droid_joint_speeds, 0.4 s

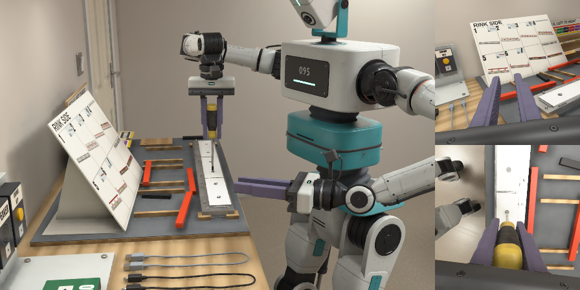R joints 102 38 -86 117 -76 96 17, 374 -128 156, 1 0 -100, 89 -46 0, 29. L joints -1 82 -34 119 -135 -27 16, 466 213 130, 69 -72 0, -72 -69 0, 24. Torso joints 399. Base. Camera 972 1128 531, -42 -86 -28, -90 44 -1

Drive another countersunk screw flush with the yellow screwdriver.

[-0.13, 0.00, 0.15, 0.03, -0.05, 0.09, -1.92, 0.85, 0.00, -0.01, 0.00, -0.01, -0.01, 0.00, 0.00, 0.81, 0.003, 0.000, 0.000, 0.000]
